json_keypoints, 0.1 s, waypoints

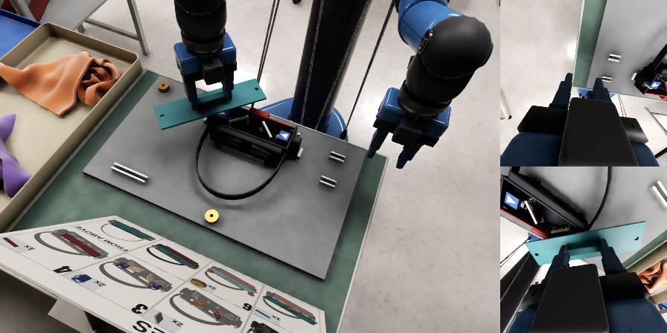R 481 -18 121, 0 1 -100, 83 -55 0, 59. L 404 319 121, 6 2 -100, 17 -98 -1, 42. Base. Camera 825 291 632, -44 -27 -86, -56 83 3
{"right": {"points": [480.7, -18.9, 241.3, 448.1, 3.6, 121.3, 514.0, -39.9, 121.2]}, "left": {"points": [397.0, 316.4, 240.8, 409.6, 288.5, 120.7, 398.9, 349.3, 121.4]}, "base": [0.0, 0.0, 0.000]}

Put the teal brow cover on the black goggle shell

{"right": {"points": [471.2, 4.7, 241.6, 448.2, 29.5, 121.6, 494.8, -19.6, 121.6]}, "left": {"points": [396.6, 316.4, 240.2, 409.1, 288.6, 120.1, 398.4, 349.3, 120.7]}, "base": [0.2, 0.2, 0.000]}
